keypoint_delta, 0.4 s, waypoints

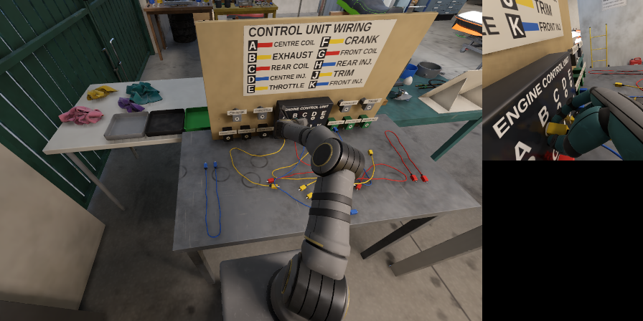R 252 567 734, -7 57 82, 100 0 8, 6, tips 11 25 104, 20 49 104, 5 38 53. Base. Head -8 49. Camera 705, 0 75 66, 100 0 0

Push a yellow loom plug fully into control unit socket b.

R499500501486500498511500501t501492500i498513502m500500505 B500500500
